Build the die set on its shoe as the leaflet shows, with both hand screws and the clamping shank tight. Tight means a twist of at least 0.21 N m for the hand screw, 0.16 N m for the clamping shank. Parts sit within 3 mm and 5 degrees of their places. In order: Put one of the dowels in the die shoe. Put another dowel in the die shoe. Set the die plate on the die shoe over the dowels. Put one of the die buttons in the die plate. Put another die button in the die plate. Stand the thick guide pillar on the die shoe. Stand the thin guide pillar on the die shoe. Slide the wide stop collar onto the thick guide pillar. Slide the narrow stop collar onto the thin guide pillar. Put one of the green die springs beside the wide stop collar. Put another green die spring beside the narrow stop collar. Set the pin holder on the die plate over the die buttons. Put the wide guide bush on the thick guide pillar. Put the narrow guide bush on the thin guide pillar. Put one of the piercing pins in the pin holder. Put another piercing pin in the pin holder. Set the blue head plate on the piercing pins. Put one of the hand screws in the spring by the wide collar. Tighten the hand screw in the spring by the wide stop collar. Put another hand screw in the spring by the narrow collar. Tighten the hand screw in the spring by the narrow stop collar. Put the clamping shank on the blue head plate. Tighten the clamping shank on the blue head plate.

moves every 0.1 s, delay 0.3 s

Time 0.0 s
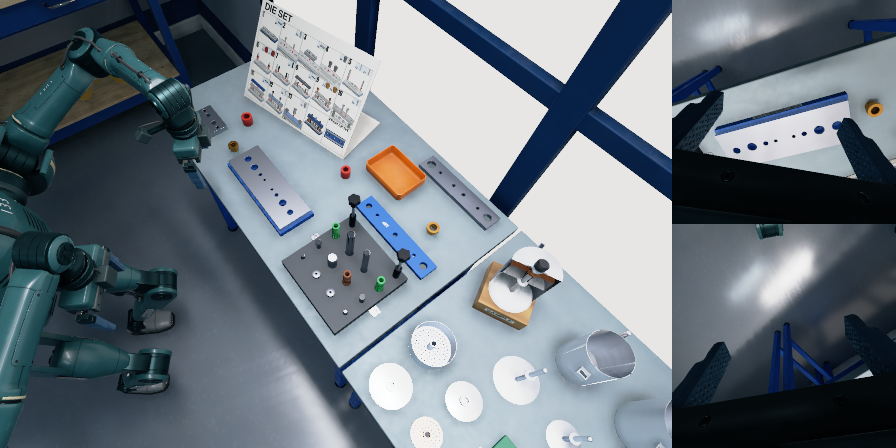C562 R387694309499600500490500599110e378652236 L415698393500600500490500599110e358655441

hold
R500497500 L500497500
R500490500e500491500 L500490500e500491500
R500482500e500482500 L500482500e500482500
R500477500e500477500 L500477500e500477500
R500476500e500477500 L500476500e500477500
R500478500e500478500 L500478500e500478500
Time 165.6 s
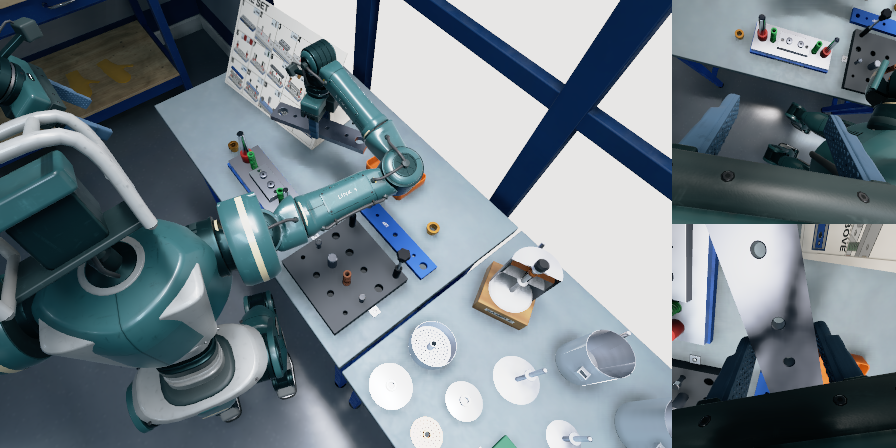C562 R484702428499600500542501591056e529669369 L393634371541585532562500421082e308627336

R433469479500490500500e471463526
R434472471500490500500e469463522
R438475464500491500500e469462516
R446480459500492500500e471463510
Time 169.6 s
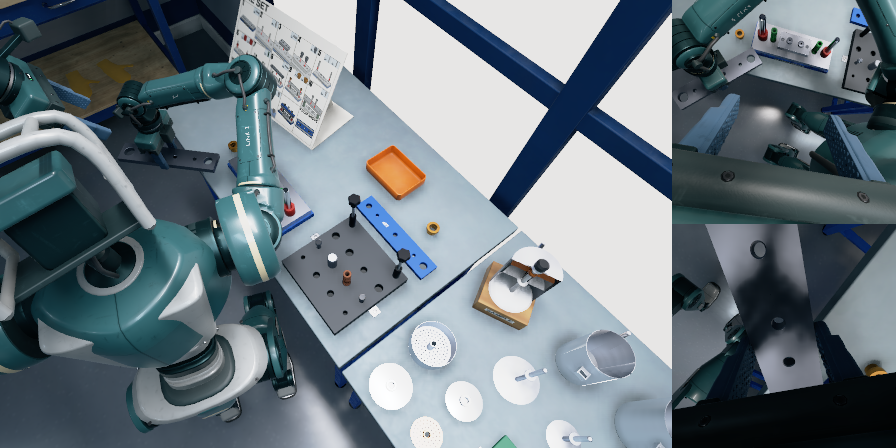C562 R382723418500600500514500599056e453645407 L392634371541585532562500421082e308627336

hold
R500494499
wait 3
R500493500 L500498499
R500488500e500490499 L500493499e500493500
R500481499e500482499 L501486499e500485500
R500474499e500477499 L501480498e500480500
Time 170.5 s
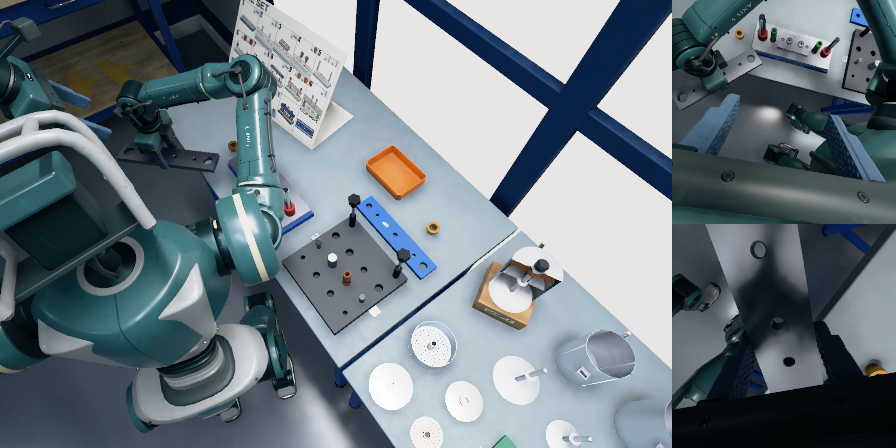C562 R382722418500600500514500599056e453645407 L392634371541585532562500421082e308627336

R501470499e501476499 L500475498e502478500
R500469500e501475499 L500474499e502478500
R500472499e501477499 L501477499e501479500
R500475499e500478499 L501479499e500480500
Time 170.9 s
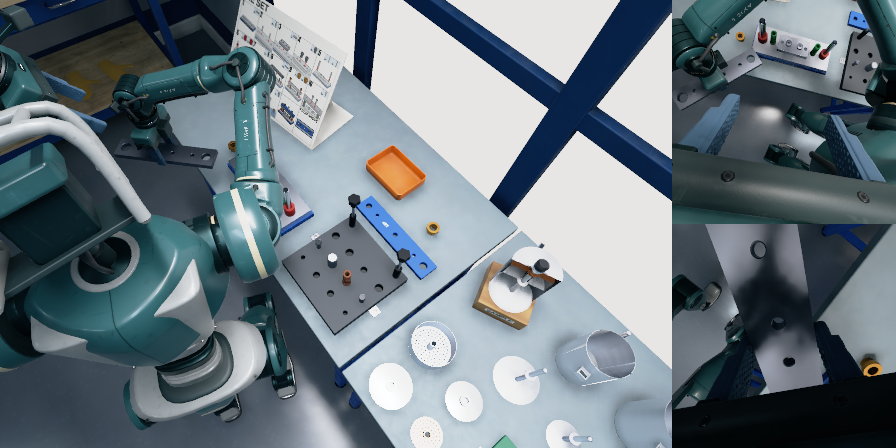C562 R382715418500600500514500599056e453637407 L392627371541585532562500421082e308619336

R500476499e500478499 L500480499e500480500
R500475500e500478499 L500480499e499480500
R500475500e500478500 L500480499e499480500
R500475499e501478500 L500479499e499479500
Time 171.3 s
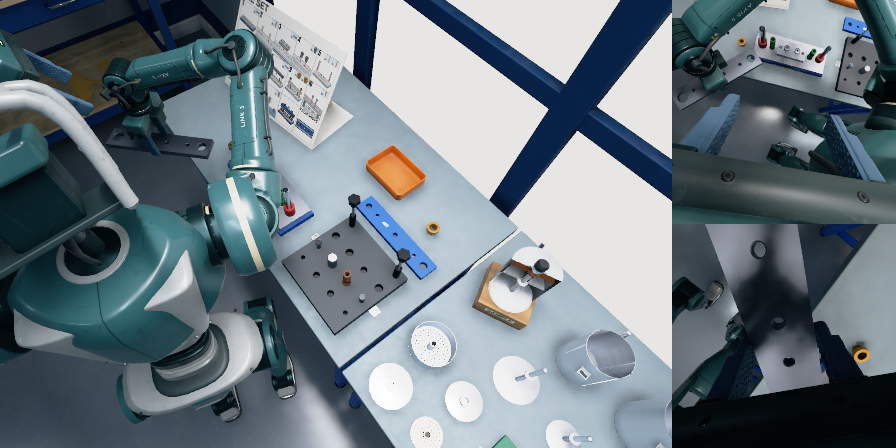C562 R382706418500600500514500599056e453630407 L392618371541585532562500421082e309612336

R500474499e501477499 L500478499e500478500
R500473499e501476499 L500478499e500479500
R501475499e500477499 L500481498e499480500
R500480499e500480500 L501485499e498482500
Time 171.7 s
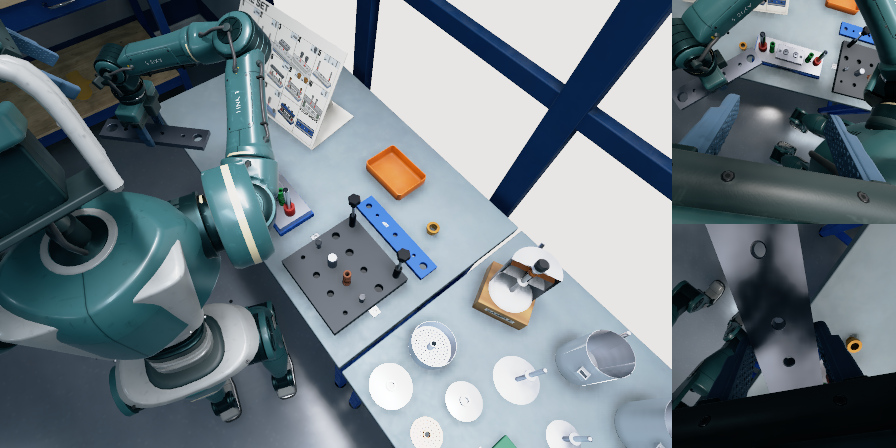C562 R382698418500600500514500599056e453621407 L392610371541585532562500421082e309604336

R500487499e499487500 L501492499e498488500
hold
hold
hold
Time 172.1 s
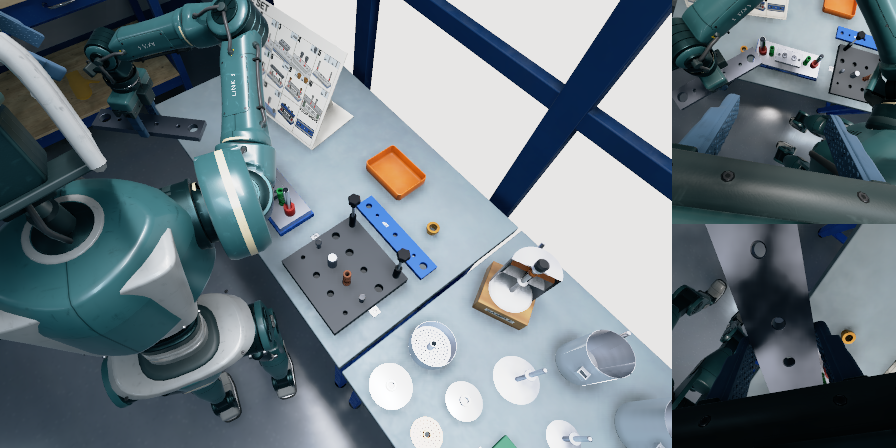C562 R382689418500600500514500599056e453613407 L392601371541585532562500421082e308595336

hold
hold
B500500497
L500499499 B501502489
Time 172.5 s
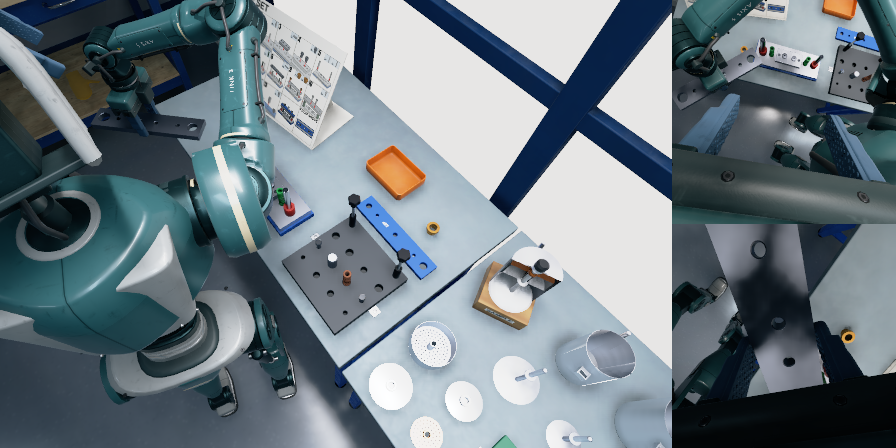C562 R382689418500600500514500599056e453612407 L392601371541585532562500421082e308594336

B502503477
B502505465
R501495500 B503506455
B504507446
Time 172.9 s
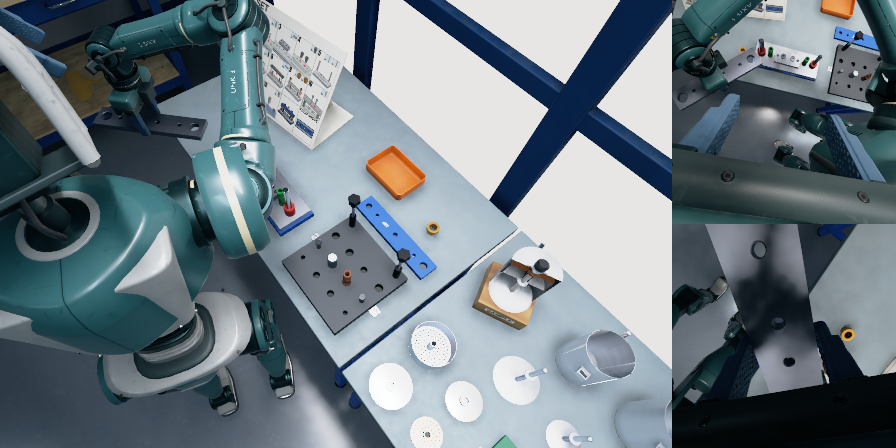C562 R384689419500600500516500599056e454612406 L393601371542585531560500420082e308594338

B504508438
B505509430
B505510426
B506511423
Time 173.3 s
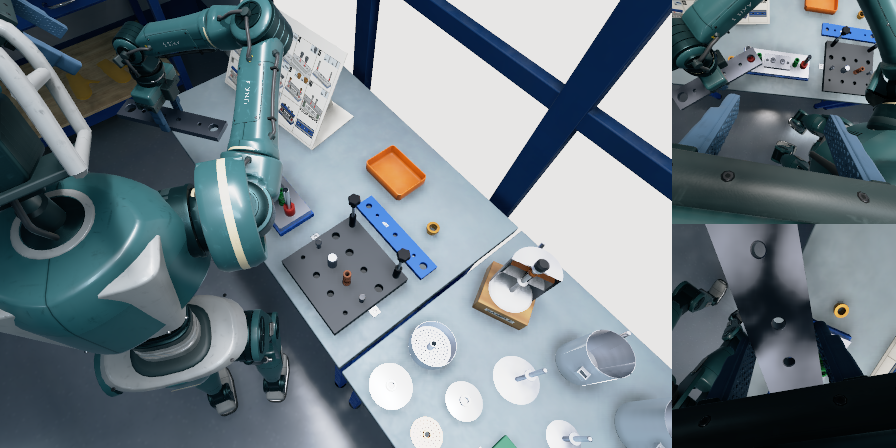C562 R398689422500600500530500595056e465612400 L400601373546585525548500412082e311594351

B506511421
B506510421
B505510423
B505510427
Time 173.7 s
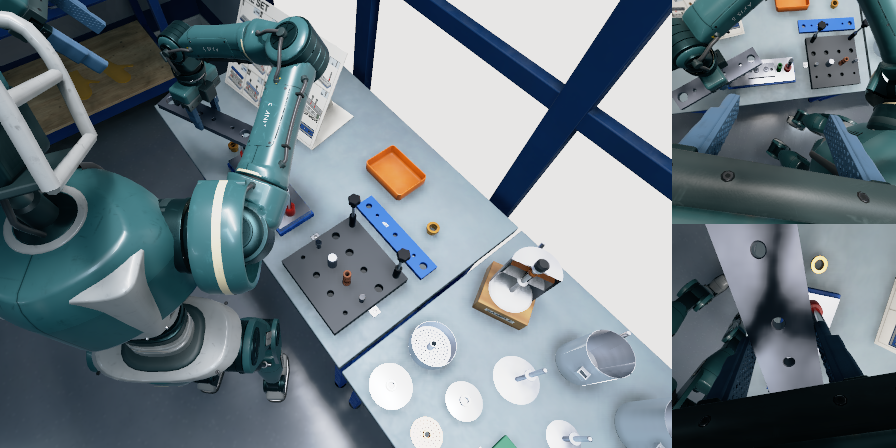C562 R423689422500600500553500585056e484612383 L413601375550585512524500403082e322594377

B505509432
B504508439
B503507447
B503506457
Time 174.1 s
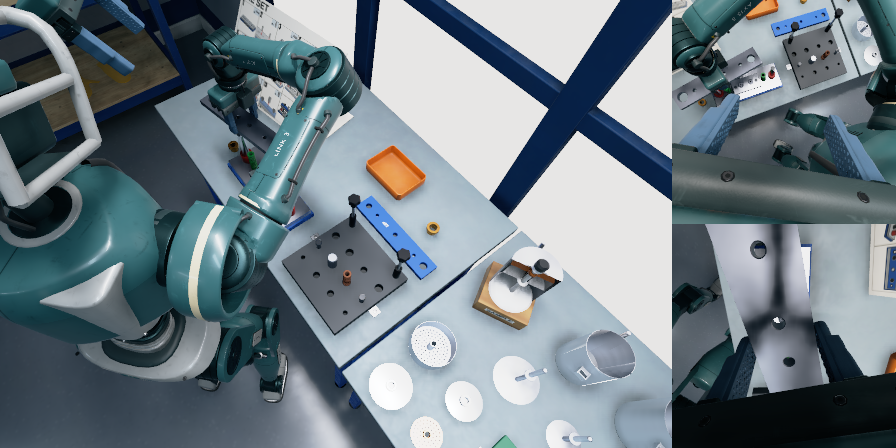C562 R443689418500600500569500573056e493612370 L424601373552585502505500400082e333594392

B503504467
B502503479
B500501491
hold
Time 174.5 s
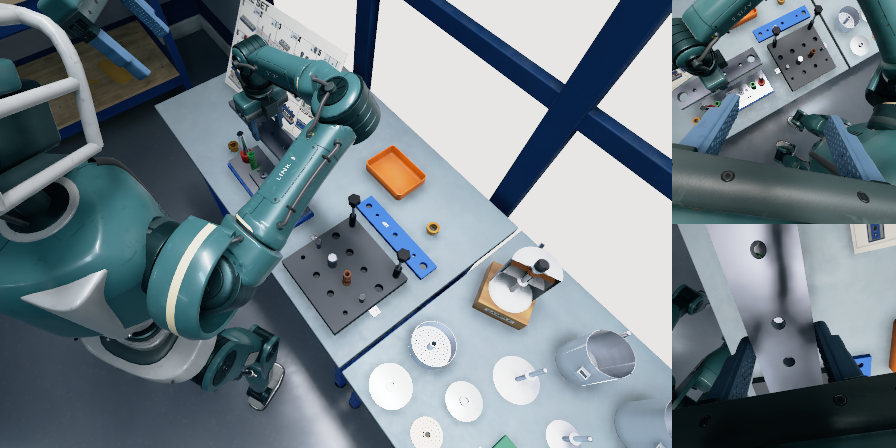C562 R458689412500600500579500561056e500612354 L431601371552585494489500401082e347594405

hold
hold
hold
R498498503
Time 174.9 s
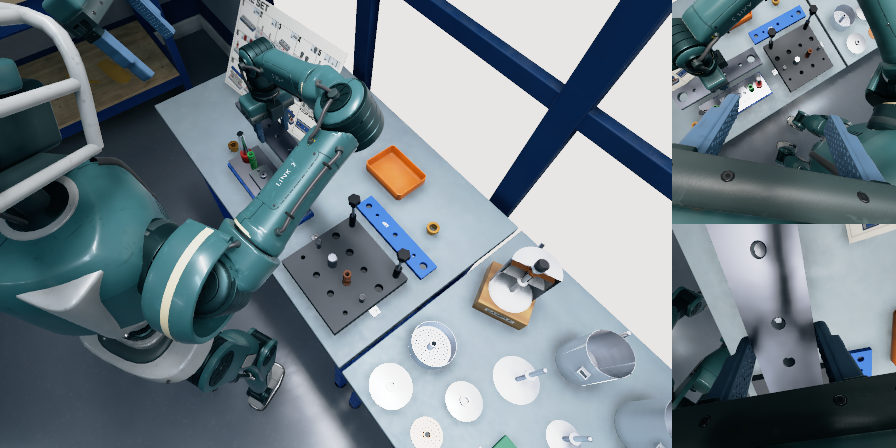C562 R459689411500600500580500559056e501612353 L432601370552585493487500401082e348594406

R496501508
R492509517
R490516525
R489519528
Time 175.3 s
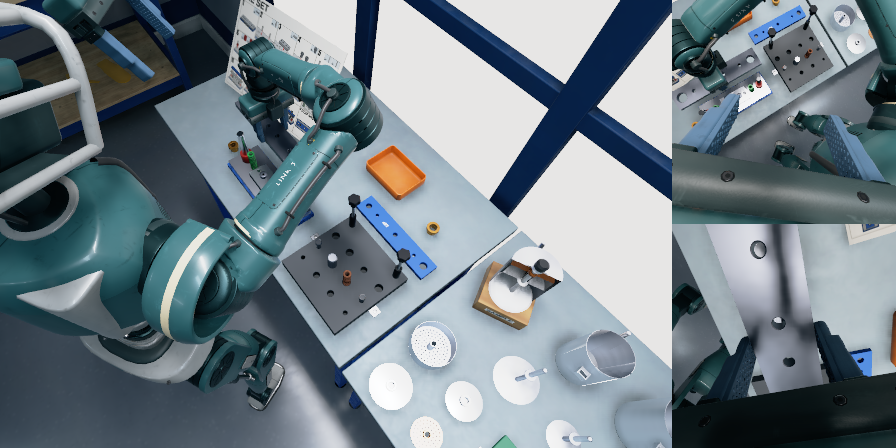C562 R458690413500600500580500559056e500613354 L432601370552585493487500401082e348594406

R489518527
R491512520
R495505512
R498499505
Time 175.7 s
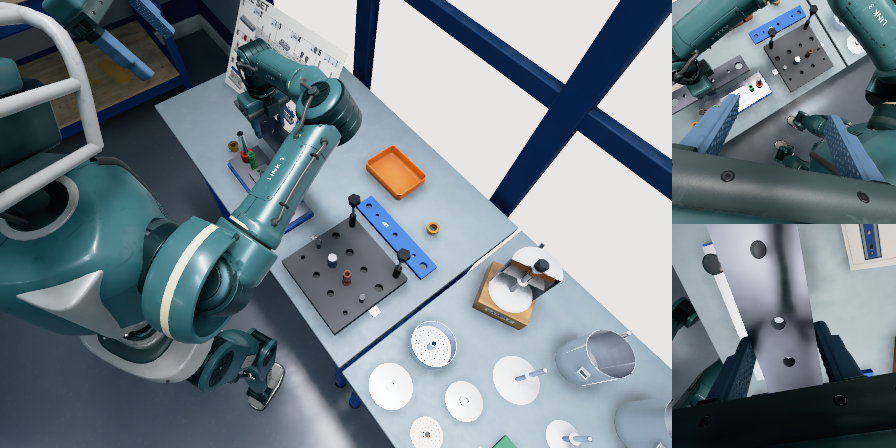C562 R454700424500600500580500559056e491621363 L432601370552585493487500401082e348594406

hold
hold
hold
R499496494
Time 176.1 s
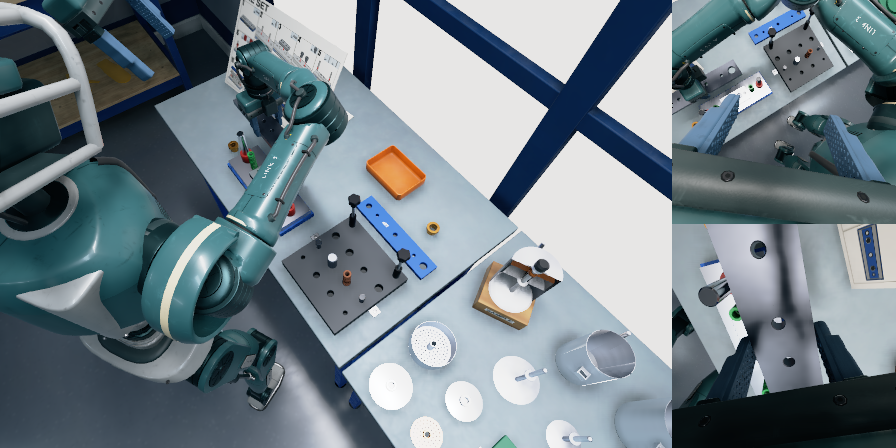C562 R453703427500600500580500559056e488624365 L432601370552585493487500401082e348594406

R498497488
R498498480
R497497474
R496498470
R495497470
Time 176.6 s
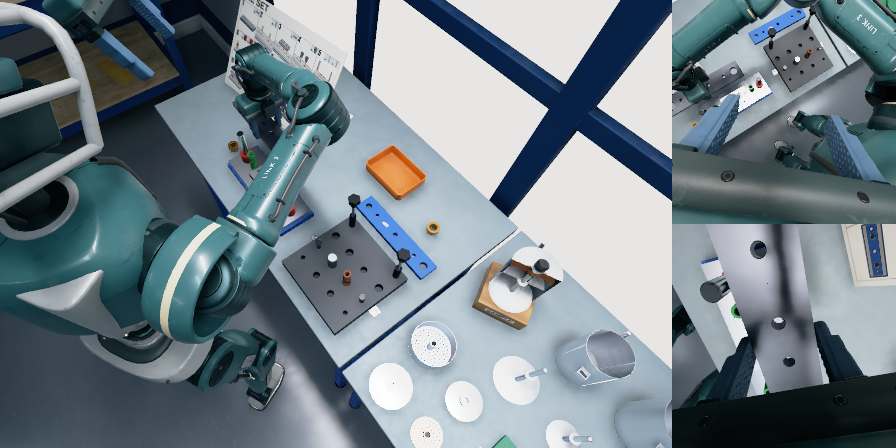C562 R452703425500600500580500560056e489623364 L432601370552585493487500401082e348594406

R495498471499500500500
R496498474e507490492
R498500482e504494495
R499501490e501499499
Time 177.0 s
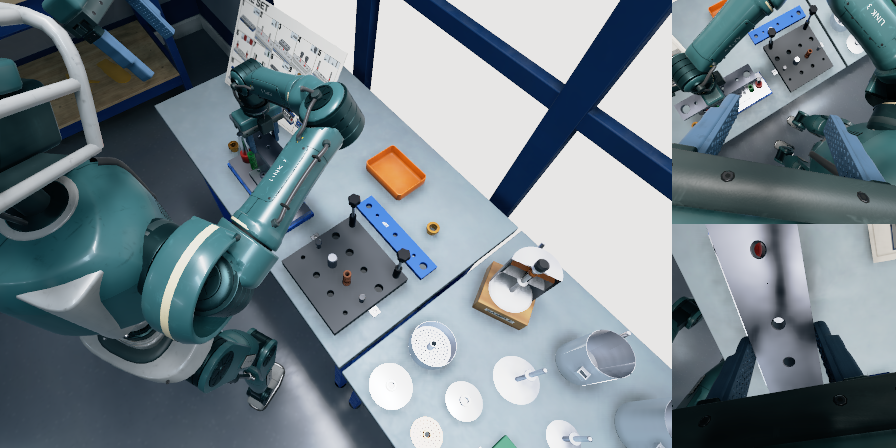C562 R451704413500600501581500559056e495620360 L432601370552585493487500401082e348594406

R499502496e499500501
R500502498
hold
R500496500
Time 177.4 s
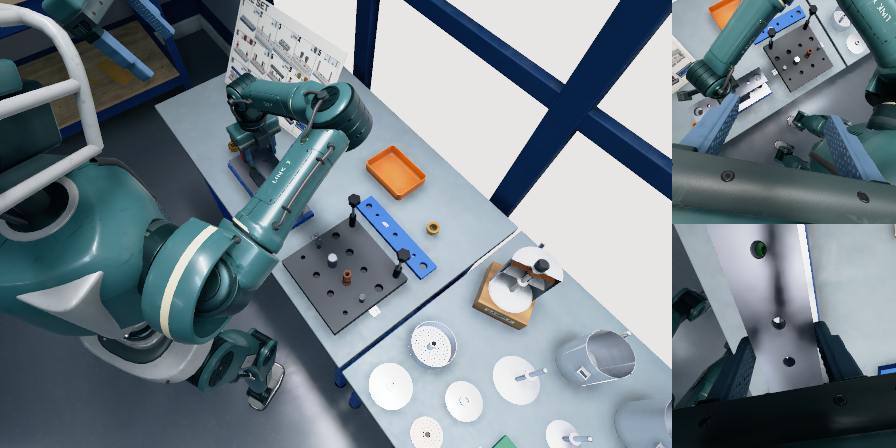C562 R450706405500600500580500559056e497618358 L432601370552585493487500401082e348594406

R499495500
hold
hold
hold
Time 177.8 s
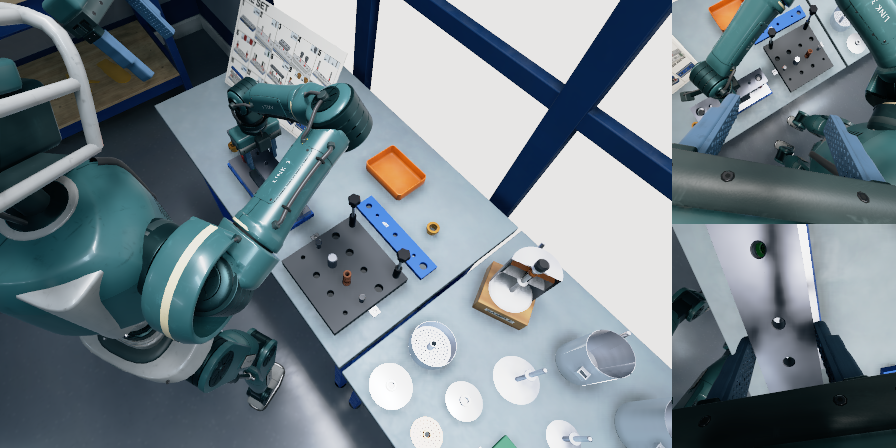C562 R450708405500600500580500559056e497619358 L432601370552585493487500401082e348594406

hold
hold
R499495500
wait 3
R500501499
R500507499
R500512499
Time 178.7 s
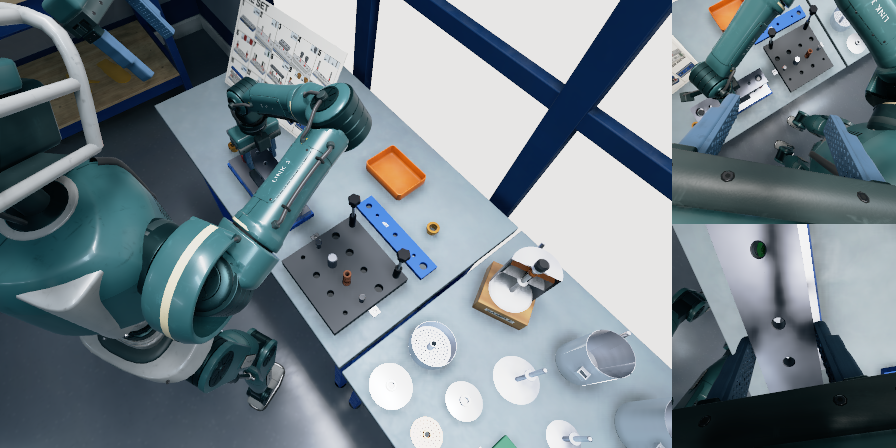C562 R450708405500600500580500559056e497619358 L432601370552585493487500401082e348594406

R500514500
R499513499
R499510499
R500505500
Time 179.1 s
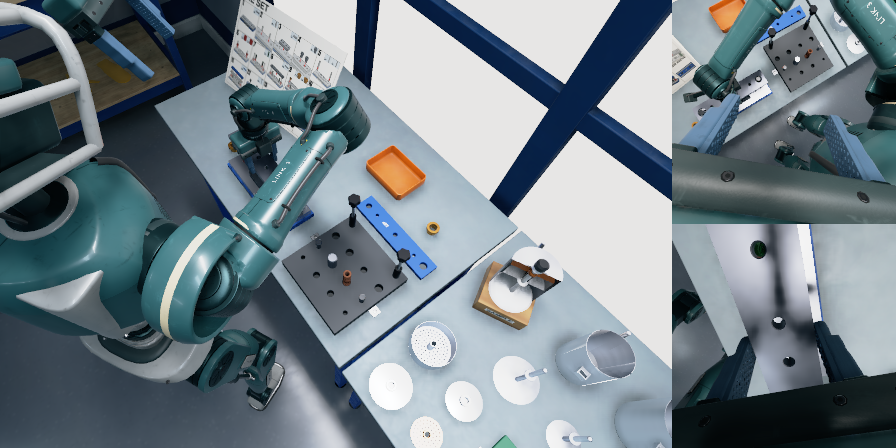C562 R450715405500600500580500559056e497623360 L432601370552585493487500401082e348594406

R500502499
hold
hold
hold
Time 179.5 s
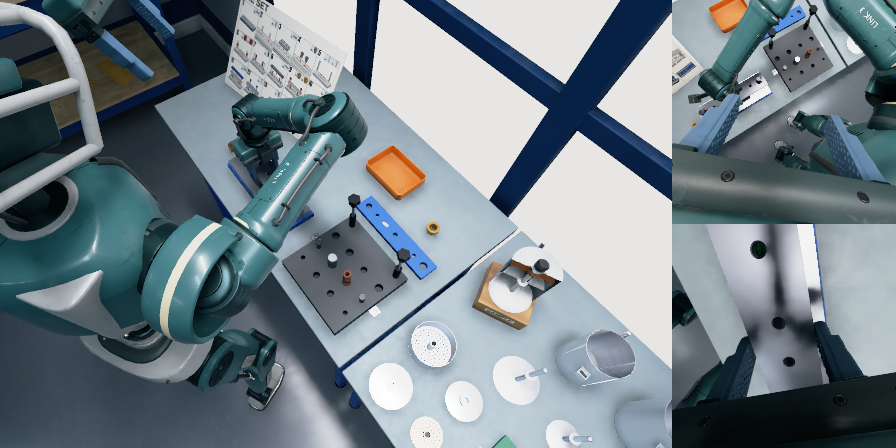C562 R450719405500600500580500559056e496625361 L432601370552585493487500401082e348594406

R500495500500500500500
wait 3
R499500500500500500513
hold
R500500498
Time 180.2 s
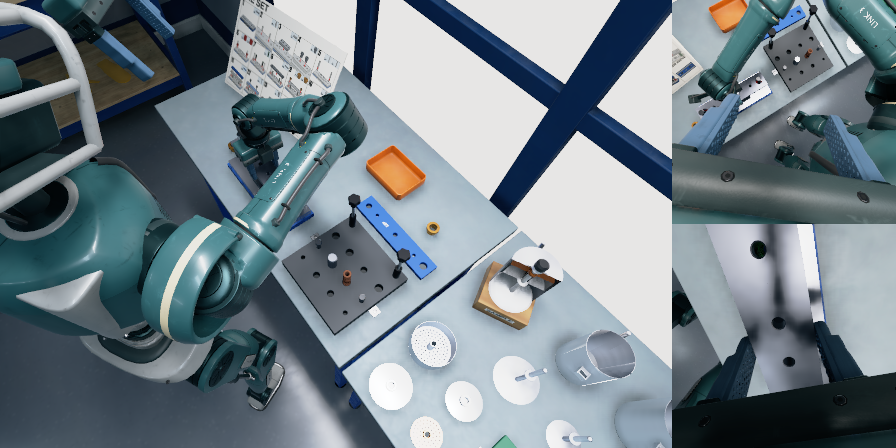C562 R450719405500600500580500559056e496625361 L432601370552585493487500401082e348594406

hold
hold
hold
hold
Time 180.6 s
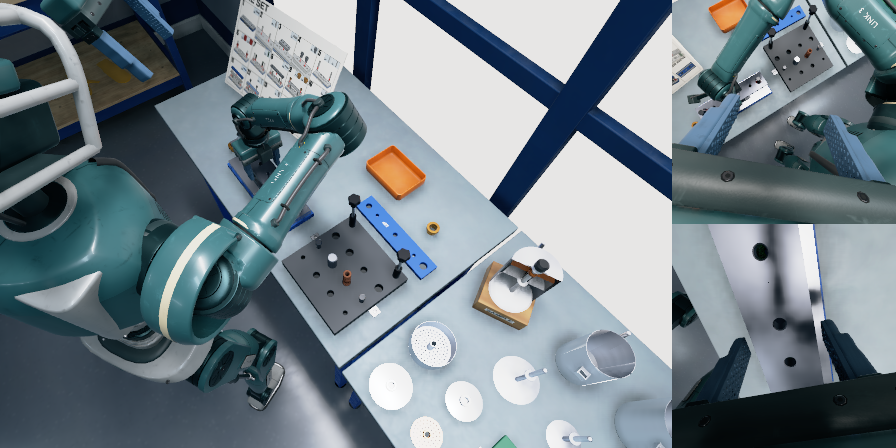C562 R449719405500600500580500559069e496625361 L432601370552585493487500401082e348594406

hold
R500501500
R501501500
hold
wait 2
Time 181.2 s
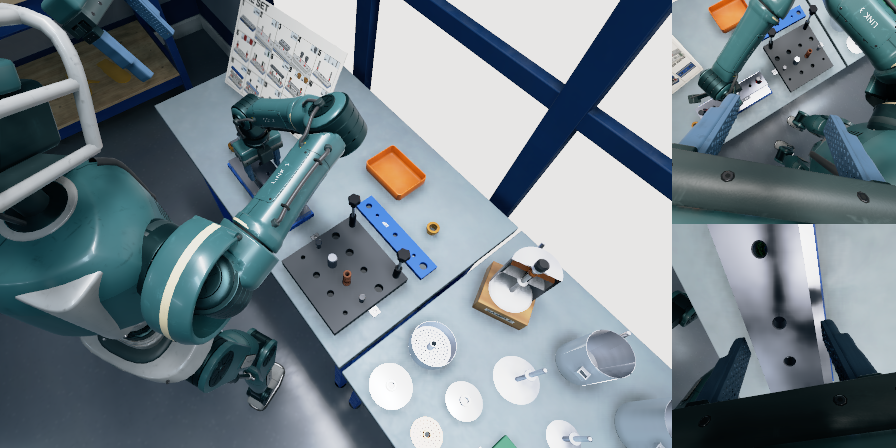C562 R450719405500600500580500559069e496625361 L432601370552585493487500401082e348594406

R500494500
R500487500500500500471
R504479499
R512475498
R527471496
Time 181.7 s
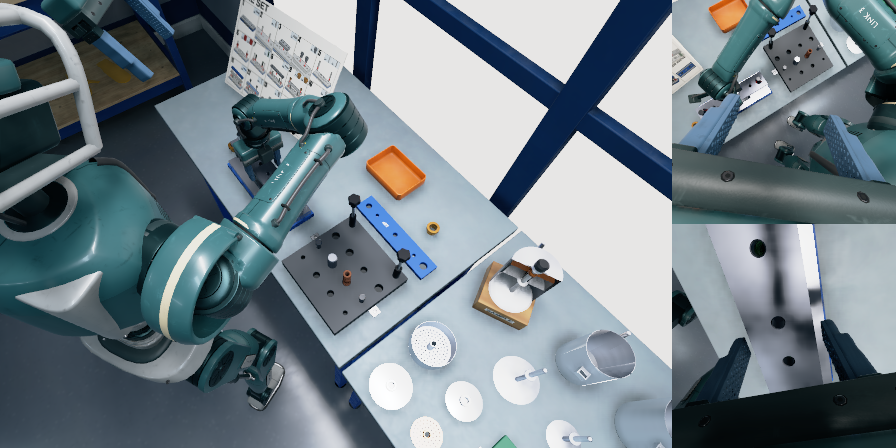C562 R450719405500600500580500559069e496625360 L432601370552585493487500401082e348594406

R542469494
R551468494
R555470493e527486464
R558471493
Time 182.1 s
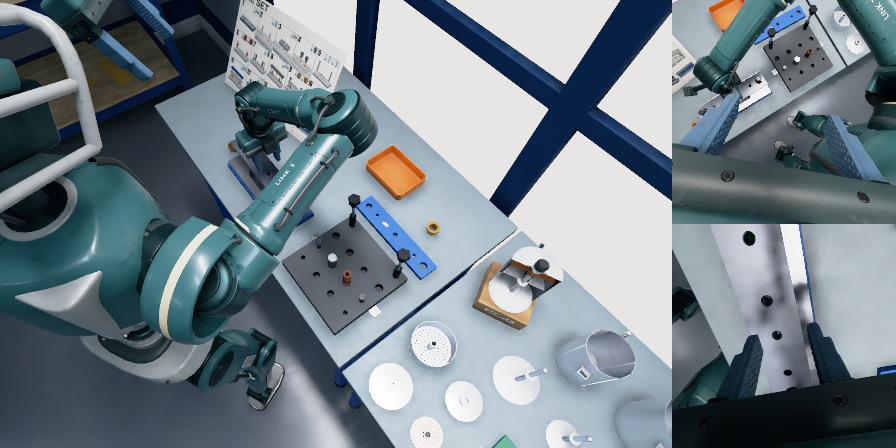C562 R458707404500600500580500559040e505618352 L432601370552585493487500401082e348594406

R558472492
R559473492
R559473492
R560473493500500499500
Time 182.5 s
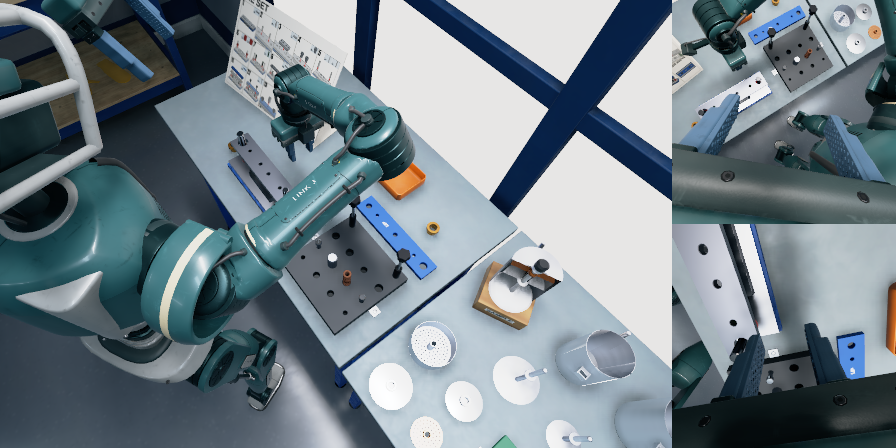C562 R479695401500600500580500559040e513614340 L432601370552585493487500401082e348594406

R558475493e509498478
R554477493e506497483
R547480494e504499487
R534485496e502499493
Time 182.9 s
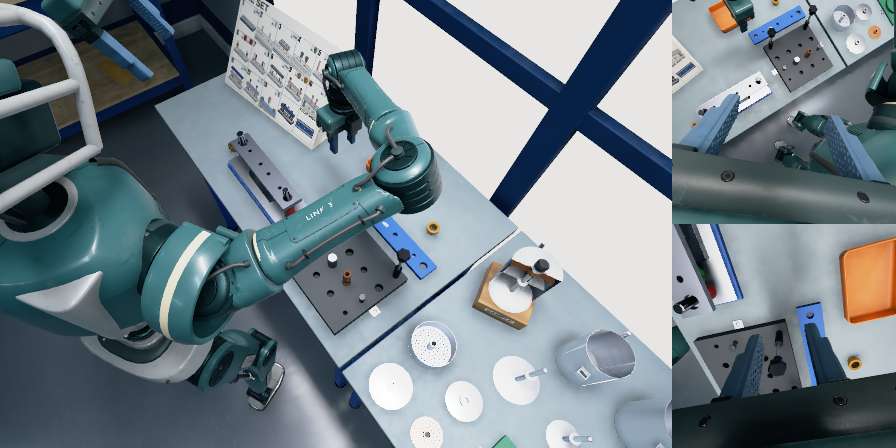C562 R504684398500600500580500560040e521614326 L432601370552585493487500401082e348594406

R521491498
R510496499
hold
hold
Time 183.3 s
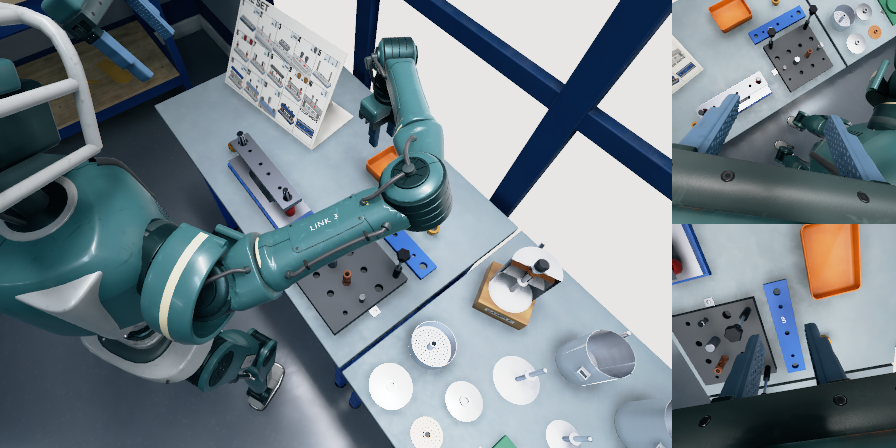C562 R524675395500600500580500560040e523613321 L432601370552585493487500401082e348594406

hold
hold
B500500501
B499499508
B498497520
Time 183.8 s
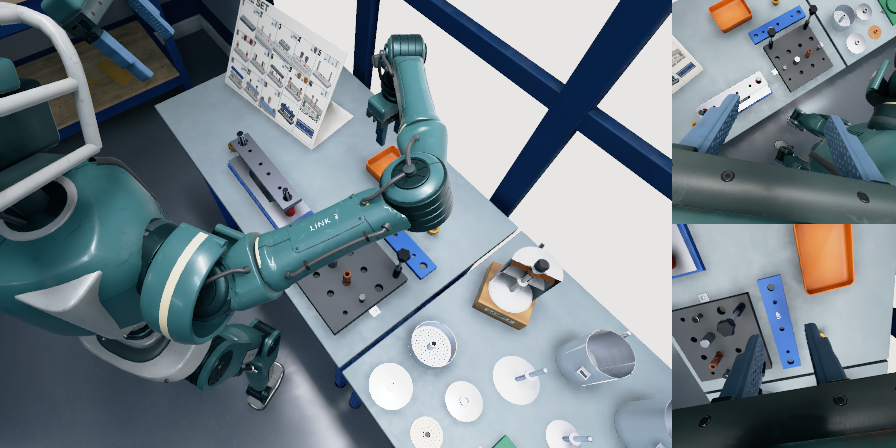C562 R526674395500600500580500559040e523613320 L432601370552585493487500401082e348594406

B496494535
B494491549
B493490560
B493489568
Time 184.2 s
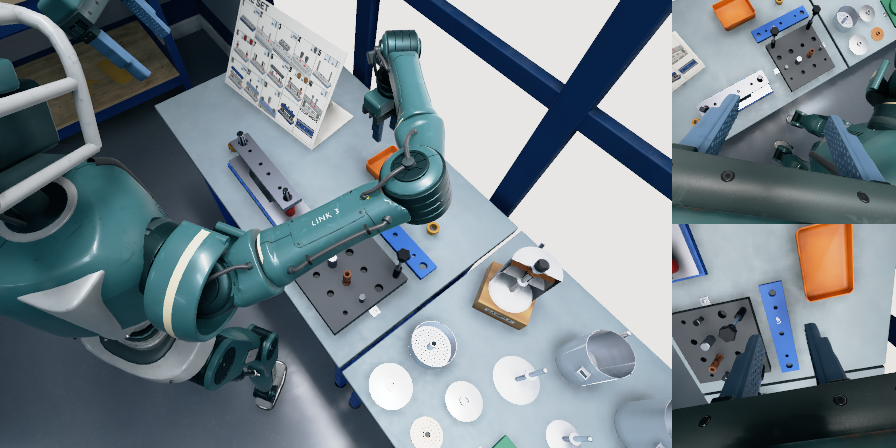C562 R523674399500600500578500563040e523613323 L430601371552585495491500400082e346594404

B492488573
B492487574
B492488572
B493489566
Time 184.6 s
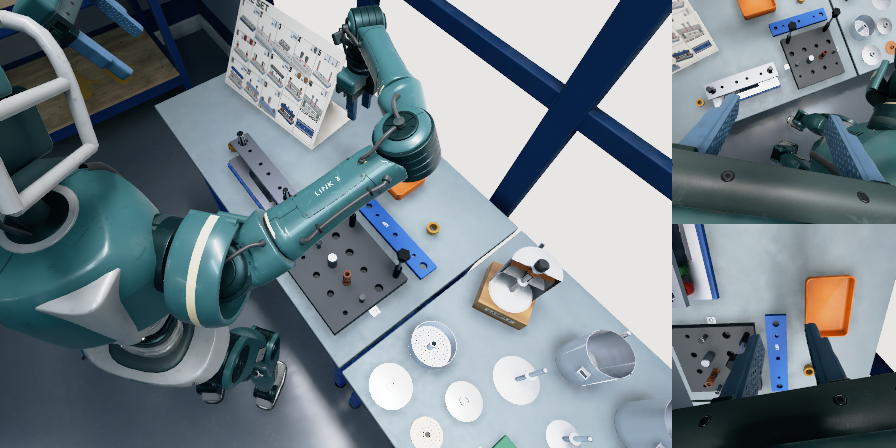C562 R507674417500600500565500576040e521613341 L421601371552585505510500400082e333594390

B494490558
B495492549
B496494535
B497497520
